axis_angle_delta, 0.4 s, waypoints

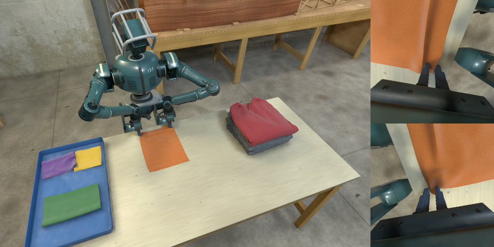R 233 -87 820, 4 0 -100, 100 0 4, 15. L 232 131 820, 3 0 -100, -100 0 -3, 15. Base. Camera 1325 -137 1938, -67 24 -70, 33 94 0

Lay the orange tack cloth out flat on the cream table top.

right position: -1.2 0.0 0.0; rotation: -0.21 0.98 -0.05 1.9; gripper: 3.8
left position: -1.0 0.1 -0.1; rotation: -0.14 0.99 0.02 2.2; gripper: 3.8
base: 0.0 0.0 0.0
